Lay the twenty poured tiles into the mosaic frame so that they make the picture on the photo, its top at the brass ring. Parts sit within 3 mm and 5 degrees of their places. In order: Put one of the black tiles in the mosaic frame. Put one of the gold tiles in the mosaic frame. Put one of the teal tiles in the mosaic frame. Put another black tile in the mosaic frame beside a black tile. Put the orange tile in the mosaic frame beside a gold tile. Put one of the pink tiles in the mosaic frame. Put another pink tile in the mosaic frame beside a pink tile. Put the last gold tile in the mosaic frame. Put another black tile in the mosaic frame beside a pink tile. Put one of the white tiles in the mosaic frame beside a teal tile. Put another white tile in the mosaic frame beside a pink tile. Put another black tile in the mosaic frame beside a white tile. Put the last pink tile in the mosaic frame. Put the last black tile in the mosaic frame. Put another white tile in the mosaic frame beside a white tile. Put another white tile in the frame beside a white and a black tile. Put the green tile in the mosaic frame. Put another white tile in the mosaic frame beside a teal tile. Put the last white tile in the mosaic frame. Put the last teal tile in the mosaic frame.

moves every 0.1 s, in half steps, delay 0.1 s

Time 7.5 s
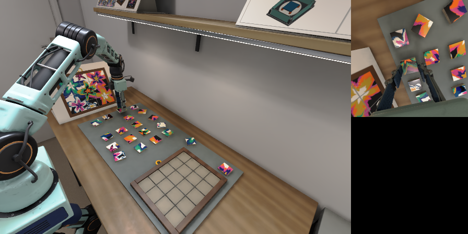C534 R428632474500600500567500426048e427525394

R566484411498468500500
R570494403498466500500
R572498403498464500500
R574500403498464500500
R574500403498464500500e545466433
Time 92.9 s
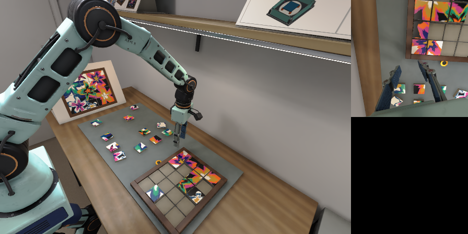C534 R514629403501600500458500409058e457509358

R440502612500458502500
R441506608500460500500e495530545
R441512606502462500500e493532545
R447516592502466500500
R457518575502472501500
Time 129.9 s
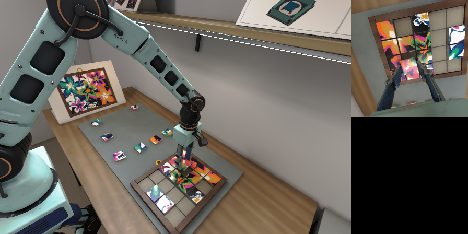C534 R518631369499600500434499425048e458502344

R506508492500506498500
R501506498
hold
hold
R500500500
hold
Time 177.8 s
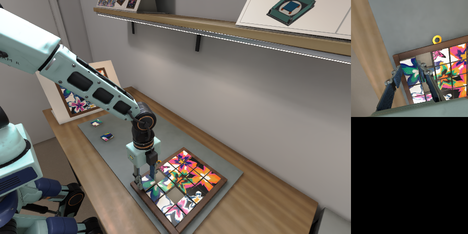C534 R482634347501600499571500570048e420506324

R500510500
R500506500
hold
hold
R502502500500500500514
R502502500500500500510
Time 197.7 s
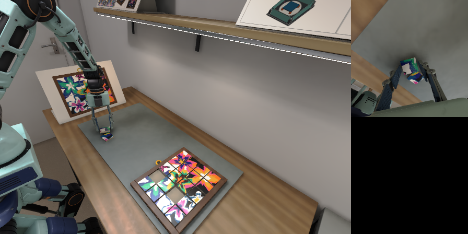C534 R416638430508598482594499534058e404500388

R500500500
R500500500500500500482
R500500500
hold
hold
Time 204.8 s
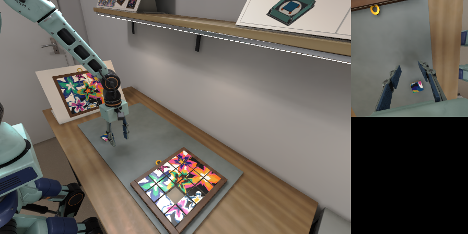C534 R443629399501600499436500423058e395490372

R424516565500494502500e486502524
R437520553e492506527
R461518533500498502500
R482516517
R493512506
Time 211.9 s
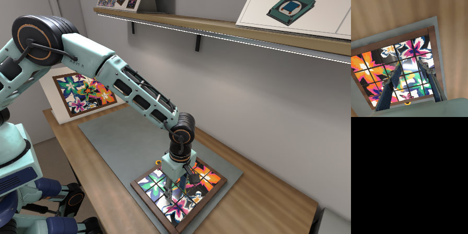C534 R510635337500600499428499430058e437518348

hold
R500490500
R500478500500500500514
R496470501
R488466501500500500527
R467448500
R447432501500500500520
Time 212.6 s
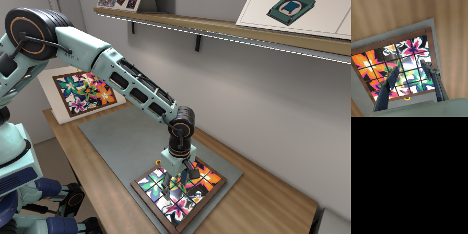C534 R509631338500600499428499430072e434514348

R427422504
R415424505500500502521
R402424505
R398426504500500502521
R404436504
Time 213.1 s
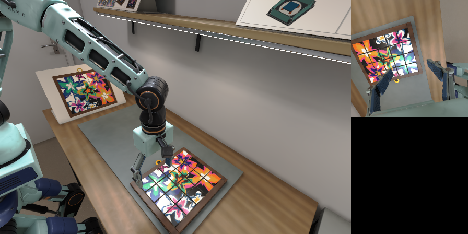C534 R488610338501600499428500430112e412495350

R419450504500500502521
R445470504
R472484503
R492494500
hold
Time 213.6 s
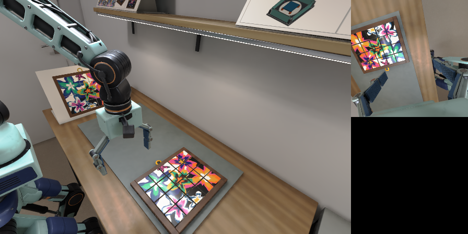C534 R470598339501600500428501430138e392486350

hold
hold
hold
hold
hold
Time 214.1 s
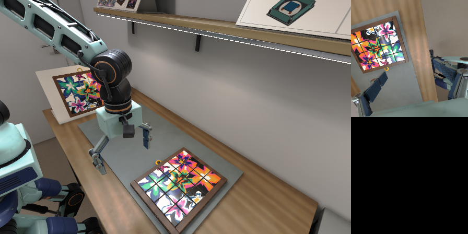C534 R470598339500600500428500430138e393486350

hold
hold
hold
hold
hold
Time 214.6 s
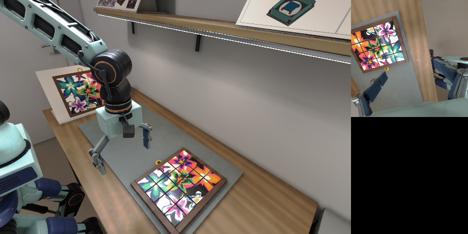C534 R470598339500600500428500430138e393486350

done
